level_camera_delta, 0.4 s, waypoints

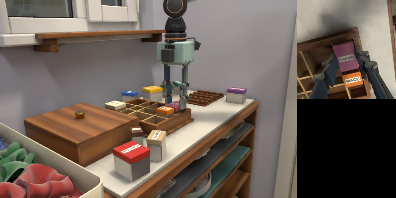R 78 216 733, 0 100 0, 77 0 -64, 40. Camera 1080, -1 27 96, 100 3 0

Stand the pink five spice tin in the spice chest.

R500501500500500500515
